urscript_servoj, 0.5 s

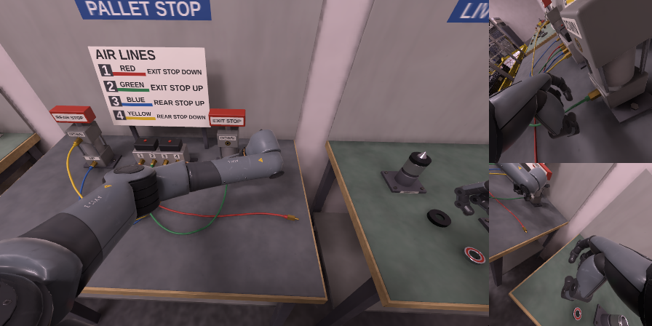R joints 5 39 28 138 66 -108 0, 432 -345 270, 0 1 -100, 90 44 1, 15, tips 17 24 108, 26 68 109, 6 44 75, -13 40 67. L joints 58 30 -68 74 44 -112 157, 623 194 45, 12 5 -99, 23 -97 -3, 12, tips 17 -26 108, 26 -67 109, 6 -44 75, -13 -40 66. Torso joints 710. Base. Head 14 44. Camera 130 20 618, 70 17 -69, 24 -97 0
servoj([0.0956, 0.6759, 0.4872, 2.4113, 1.1461, -1.8924, -0.0073]) # right
rq_move(215) # right
set_thumb([0.017, 0.024, 0.108]) # right
set_index([0.026, 0.068, 0.109]) # right
set_middle([0.006, 0.044, 0.075]) # right
set_ring([-0.013, 0.040, 0.067]) # right
servoj([1.0079, 0.5215, -1.1857, 1.2883, 0.7722, -1.9538, 2.7330]) # left
rq_move(222) # left
set_thumb([0.017, -0.026, 0.108]) # left
set_index([0.026, -0.067, 0.109]) # left
set_middle([0.006, -0.044, 0.075]) # left
set_ring([-0.013, -0.040, 0.066]) # left
set_torso([0.710])
set_base([0.000, 0.000, 0.0000])
set_head([0.2425, 0.7665])

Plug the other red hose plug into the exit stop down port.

servoj([0.0953, 0.6761, 0.4867, 2.4116, 1.1452, -1.8919, -0.0072]) # right
servoj([0.9922, 0.6005, -1.2297, 1.5749, 0.6841, -1.9186, 2.5891]) # left
rq_move(218) # left
set_thumb([0.017, -0.025, 0.108]) # left
set_index([0.026, -0.068, 0.109]) # left
set_ring([-0.013, -0.040, 0.067]) # left
set_base([0.000, 0.000, -0.0005])
set_head([0.2403, 0.7665])
